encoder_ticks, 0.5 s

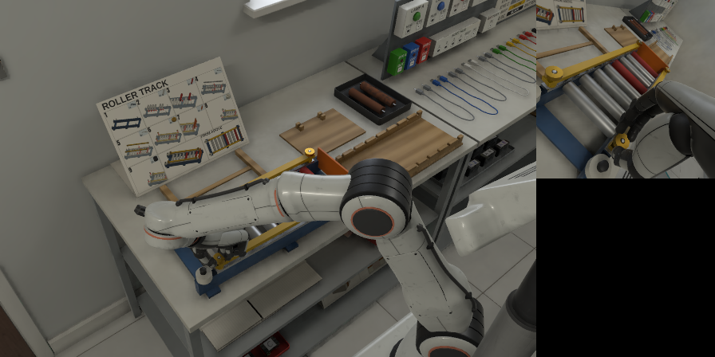R joints -38 25 96 -62 95 99, 547 222 112, 0 0 -100, 22 -97 0, 19, tips 22 48 175, 33 89 177, 8 87 175, -14 58 84, -30 58 76. Torso joints 455. Base. Camera -126 562 1106, 58 -42 -70, -59 -81 0
1611,2329,3141,1341,3127,3178,19,22,48,175,33,89,177,8,87,175,-14,58,84,-30,58,76,455,0,0,2048

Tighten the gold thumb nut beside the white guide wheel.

1667,2460,2937,1368,3430,3307,4,24,72,167,31,77,174,9,80,173,-14,60,80,-30,59,73,455,0,0,2048
